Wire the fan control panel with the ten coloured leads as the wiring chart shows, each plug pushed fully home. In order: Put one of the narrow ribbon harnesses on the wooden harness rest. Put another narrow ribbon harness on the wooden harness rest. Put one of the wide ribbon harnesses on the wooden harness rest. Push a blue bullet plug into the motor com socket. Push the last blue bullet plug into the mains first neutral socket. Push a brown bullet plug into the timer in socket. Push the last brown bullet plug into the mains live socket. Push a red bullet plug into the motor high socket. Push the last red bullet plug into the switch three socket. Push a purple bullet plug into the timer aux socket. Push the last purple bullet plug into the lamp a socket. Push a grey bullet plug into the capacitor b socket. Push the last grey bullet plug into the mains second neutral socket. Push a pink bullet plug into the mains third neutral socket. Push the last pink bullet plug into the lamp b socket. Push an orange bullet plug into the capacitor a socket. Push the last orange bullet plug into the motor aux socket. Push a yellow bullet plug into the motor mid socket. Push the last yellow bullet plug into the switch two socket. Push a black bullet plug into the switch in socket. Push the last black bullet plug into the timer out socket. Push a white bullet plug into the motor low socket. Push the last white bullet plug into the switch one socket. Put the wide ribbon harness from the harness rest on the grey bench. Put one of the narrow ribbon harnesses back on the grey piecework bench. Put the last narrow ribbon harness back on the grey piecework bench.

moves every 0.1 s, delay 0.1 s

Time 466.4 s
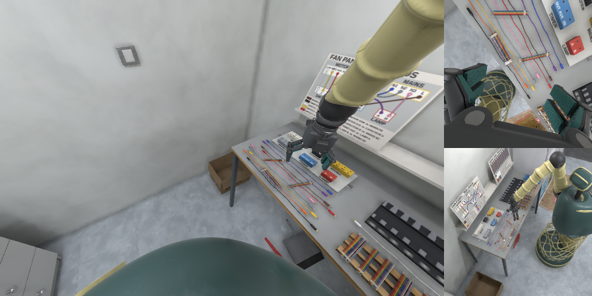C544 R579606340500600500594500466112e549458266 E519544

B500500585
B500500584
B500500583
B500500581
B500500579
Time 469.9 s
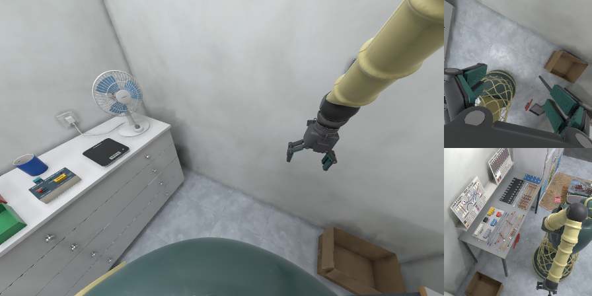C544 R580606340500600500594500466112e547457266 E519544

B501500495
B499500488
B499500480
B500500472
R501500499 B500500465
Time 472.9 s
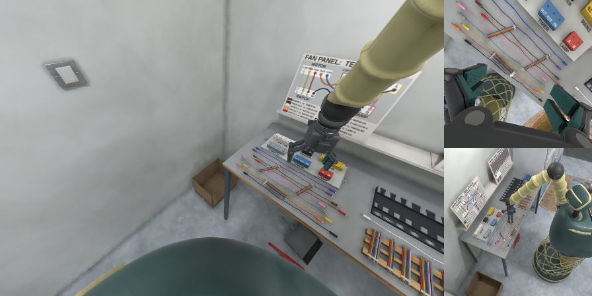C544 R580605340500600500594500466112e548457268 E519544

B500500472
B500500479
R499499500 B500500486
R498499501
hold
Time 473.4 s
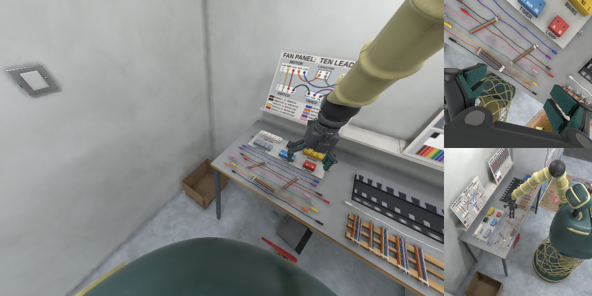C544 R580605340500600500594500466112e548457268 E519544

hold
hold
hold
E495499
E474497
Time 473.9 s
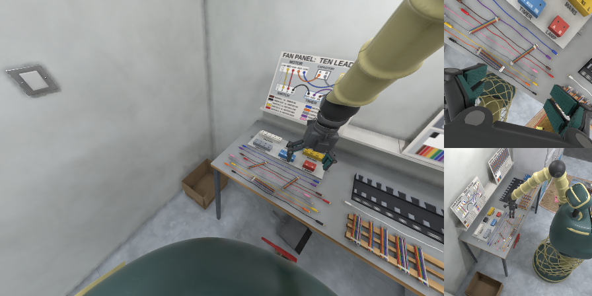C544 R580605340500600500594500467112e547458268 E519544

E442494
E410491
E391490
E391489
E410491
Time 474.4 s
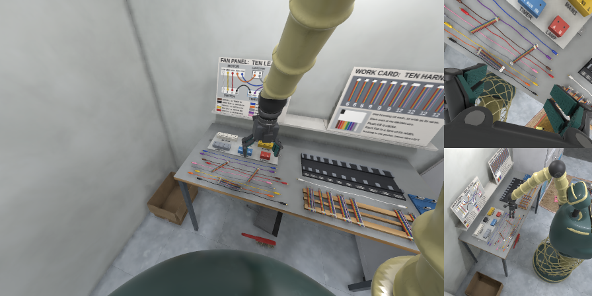C542 R524606363500600500599500510112e526458284 E493541

E443494
hold
hold
hold
hold
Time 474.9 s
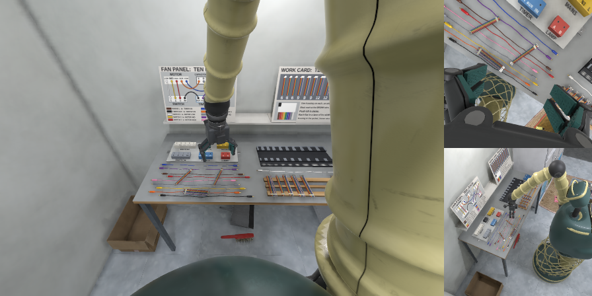C541 R497607365500600500596500530112e514459288 E482540

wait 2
R500502501500502500460
R500505503500504500460
R499514507500510500460
R499524511500518500460
R498535516500525500466
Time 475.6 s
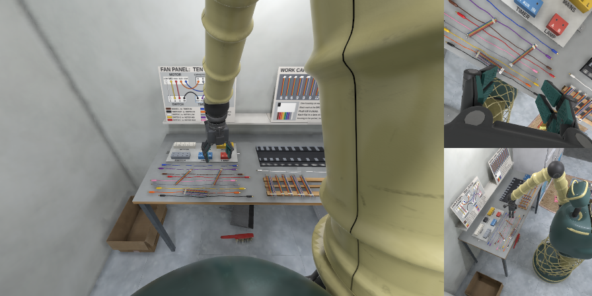C541 R497610367500600500598500522073e512461291 E482540

R498542519500529500500e481524538
R498545519501528500500e484527541
R500545517501524500500
R500536512501517500500
R499525507501509500500
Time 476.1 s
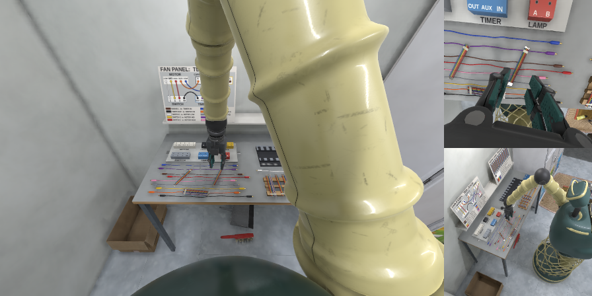C541 R496634377500600499596500471040e499477313 E482540

R500513502501504500500
R500505500
hold
hold
R500500500
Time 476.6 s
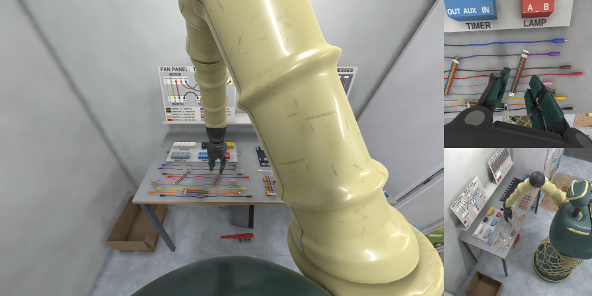C541 R496639378500600500594500465040e498479316 E482540

hold
R500500500500500500484
R500502499
R500506499
R500514498
R500521497
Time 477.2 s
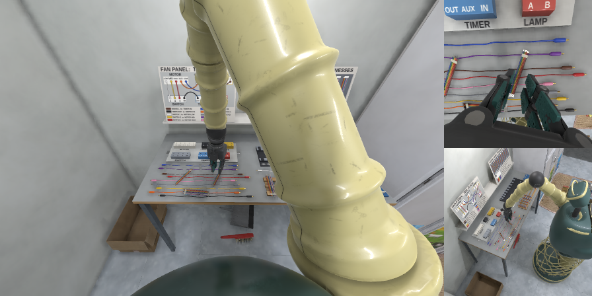C541 R496643378500600500594500465024e498481318 E482540

R500524497499501500500
R499522497
R499518498
R499513499
R499508499
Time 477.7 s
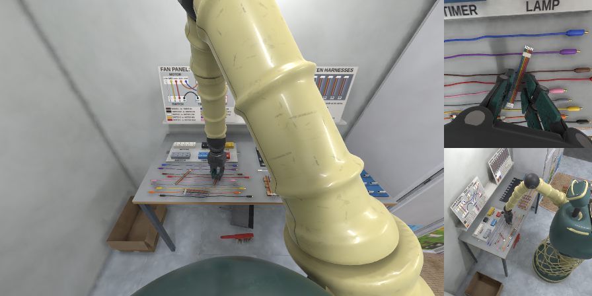C541 R496654377500600499593500464024e498487326 E482540

R500504500
R500502500
hold
R500502500500500500490
R500502500500500500490
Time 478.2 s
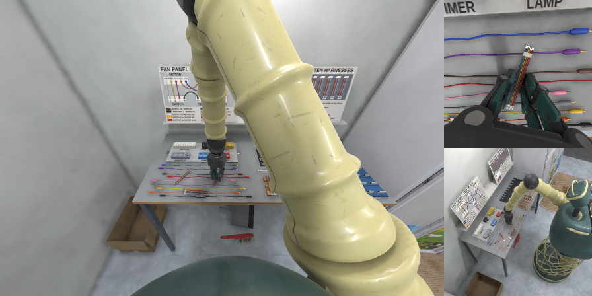C541 R496654377500600499593500464023e498487326 E482540

R500502500500500500490
R500501500500500500493
hold
hold
hold
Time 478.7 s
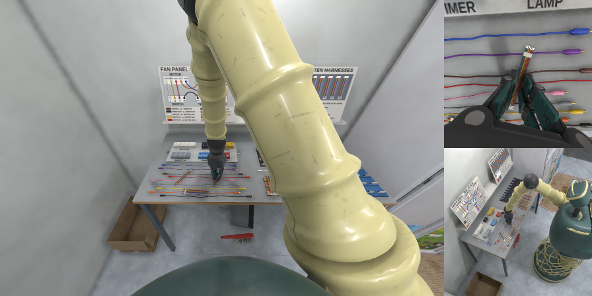C541 R496654377500600500593500464014e498487327 E482540

hold
R500498500
R500492500
R501480499
R501470499500501500500
R504470498500505500500
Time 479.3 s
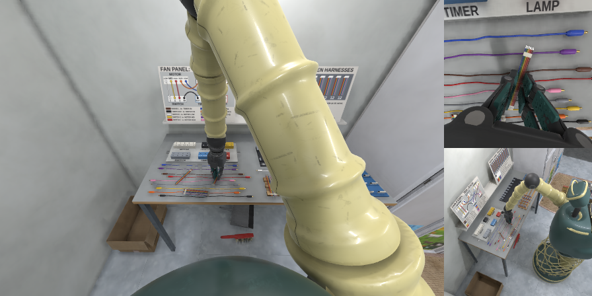C541 R496650377500600500593500464013e498485323 E482540

R507476498500510500500
R512487497499518500500e504491490
R516496495499524500500e505495497
R518500493500527500500e500498497
R519500492500529499500e501498497
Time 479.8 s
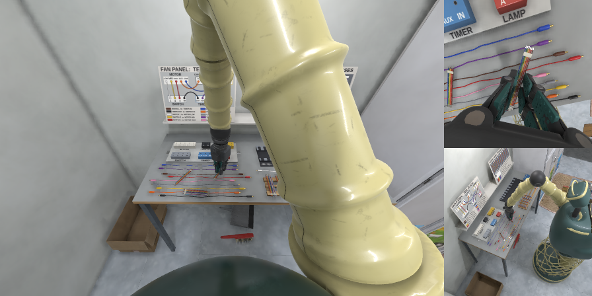C541 R501640375499600499581500442013e500478315 E482540

R519500493500530499500e504498499
R520501494500530500500e500499499
R520501494500530500500e495500498
R520500493500530499500e500499500
R521500492500530499500e505498501
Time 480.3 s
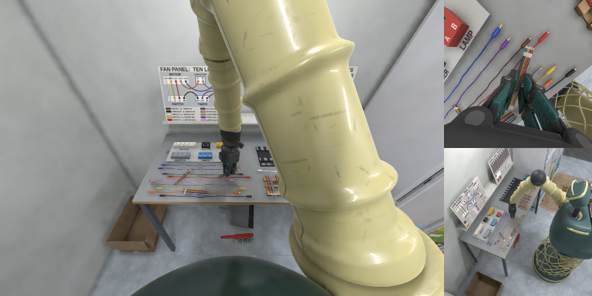C541 R513640371499600500531500405013e501477314 E482540

R521500493500530500500
R520501493500530500500
R519501493500530500500
R519501492500530499500e505500503
R520502492500530499500e507499503
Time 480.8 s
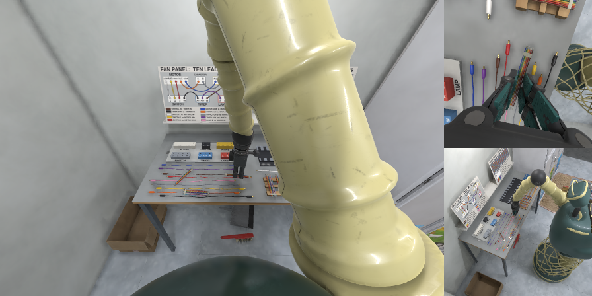C541 R524641367499600500474500403013e503477315 E482540

R521501492500530500500e499502502
R520500492500529500500e494504501
R519500493500529499500e501501503
R519501493500530499500e507500504
R520501494500530500500e503502504
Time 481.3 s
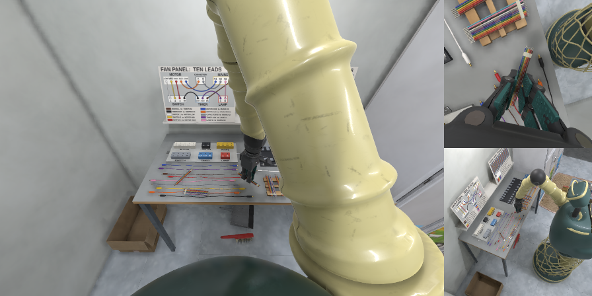C541 R535641363500600500426500433013e505477317 E482540

R519501493500530500500
R519501493500530500500
R519501494500529499500e503503506
R518503495499526499500e512500508
R515506495500521500500e511502510
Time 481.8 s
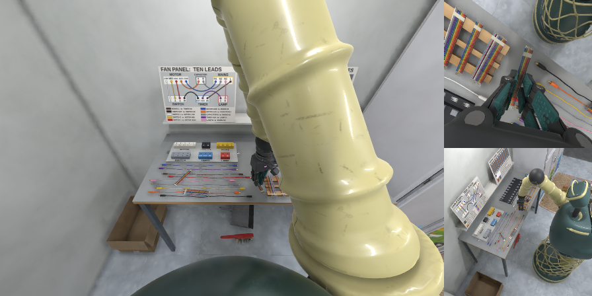C541 R545642359500600500402500478013e505478319 E482540

R509513497500514500500e510507515
R504520498500507499500e515509521
R501524499500503500500e520510523
R500522499e523509522
R500515499
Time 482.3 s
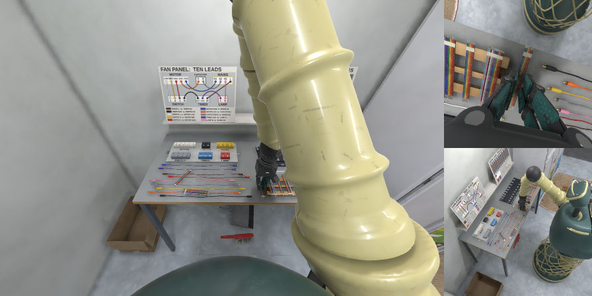C541 R549651357500600500400500502013e515483330 E482540

R500507499
hold
hold
hold
hold
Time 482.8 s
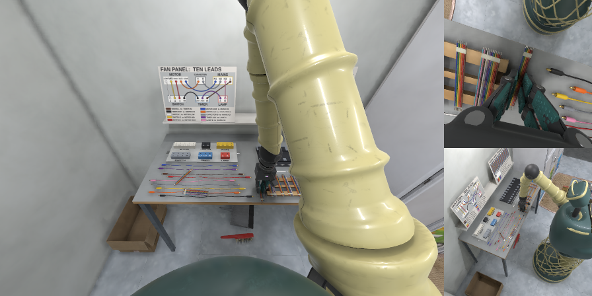C541 R549655357500600500400500502013e519483333 E482540

R500500500500500500514
R500500500500500500510
hold
hold
R500495500
R499488500
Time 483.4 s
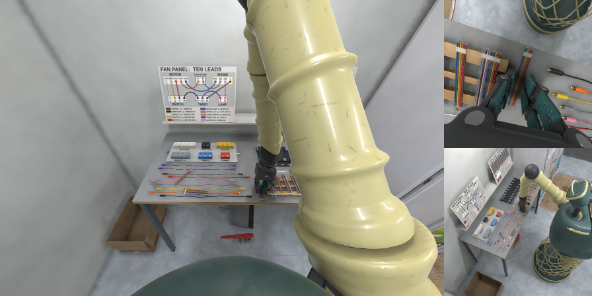C541 R550655357500600500400500502024e519483333 E482540

R499479500
R498470500500499500500
R493472501500495500500
R485484503500489500500
R475494506500481500500
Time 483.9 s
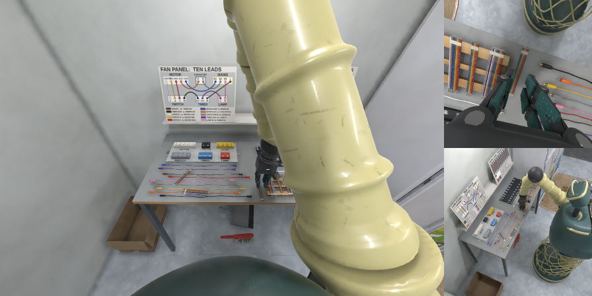C541 R548643358500600500400500498024e507478321 E482540

R466498508500474500500e494495489
R460497508500470500500e500493490
R457497508500469500500e498495489
R456497507500468500500e492497489
R457496507500468501500e498496492
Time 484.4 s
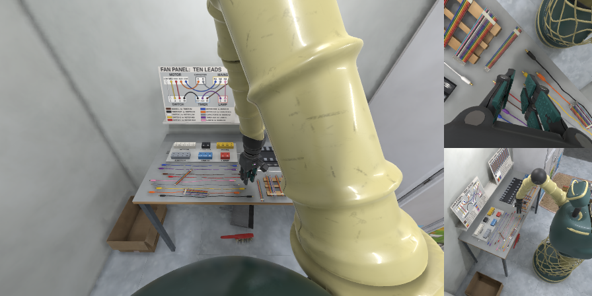C541 R529641362500600500412500452024e503476314 E482540

R457495507500469501500e505494495
R459495508500469501500e502497496
R458496508500468501500e497499496
R457496508500468501500e502499500
R457496508500469501517e507499504
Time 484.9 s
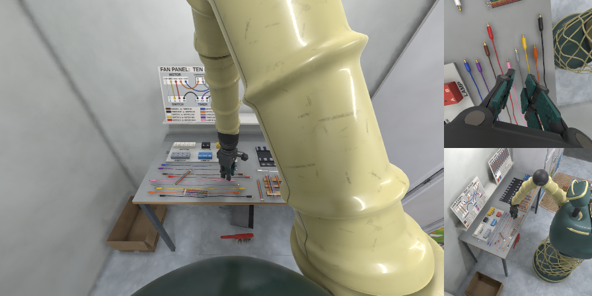C541 R504638367500600500461500408024e500475310 E482540

R458497508500469501500e503501505
R458499508500468501500e498504505
R457498509500468500500e497505505
R457497509500468500500e497506506
R459496508500469501500e498506507
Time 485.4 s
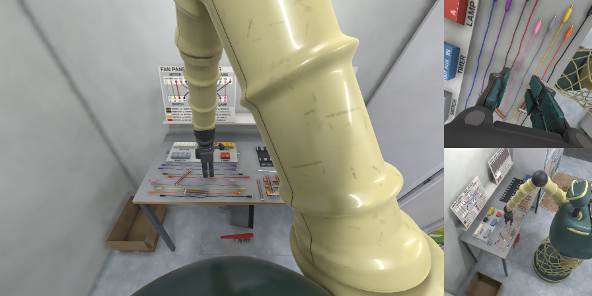C541 R483637371500600500515500401041e499476312 E482540

R459496508500469501500
R458497509500468501500
R459500508500470501500
R463506508500473501500
R471511506500479500500
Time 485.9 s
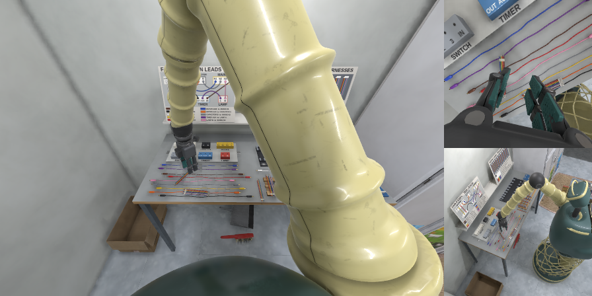C541 R460636376500600500568500427041e496481316 E482540

R481513503500486500500
R490512500500493501500
R496507499
R500504499
R500501499500500500500
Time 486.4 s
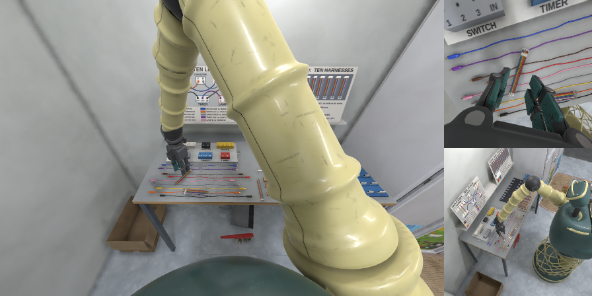C541 R450641378500600499583500445041e493487322 E482540

hold
R500500500
hold
hold
R500504499500500500483
R500509499
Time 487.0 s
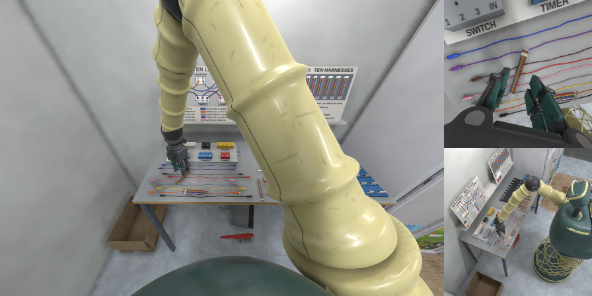C541 R450642378500600499583500445041e493487322 E482540

R500518500
R499524501501501500500
R499523501
R500516501
R501509500
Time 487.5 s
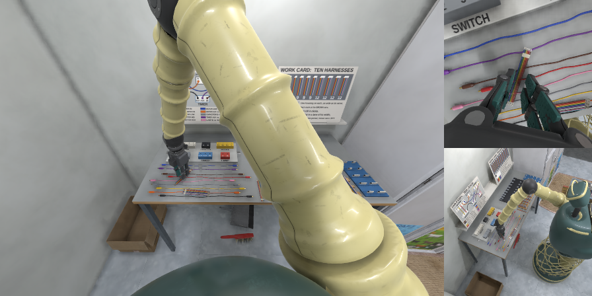C541 R450651378500600500583500444024e489493326 E482540

R501505500
hold
hold
R500501500500500500490
R500501500500500500490
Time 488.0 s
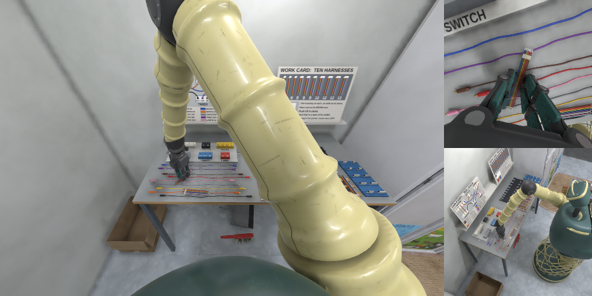C541 R450654378500600500583500444024e488494327 E482540

R500501500500500500490
R500500500500500500493
hold
hold
hold
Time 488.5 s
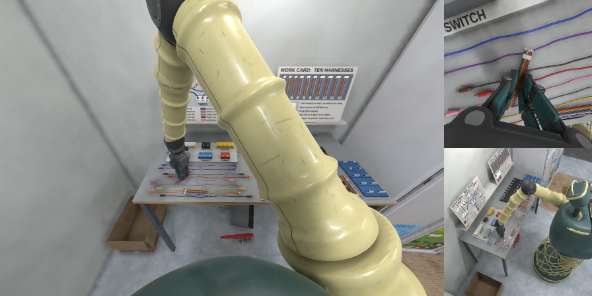C541 R450654378500600500583500444014e488494327 E482540

hold
hold
R500496500
R500491500
R500479499
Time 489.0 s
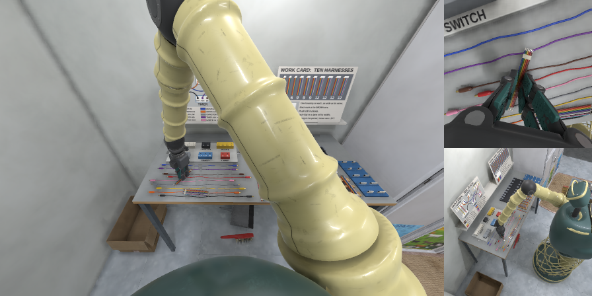C541 R450653378500600500583500444013e489493326 E482540

R502469499500501500500
R510469498500505500500e516479488
R521477497500510500500
R535488496500515500500
R547496495499520500500
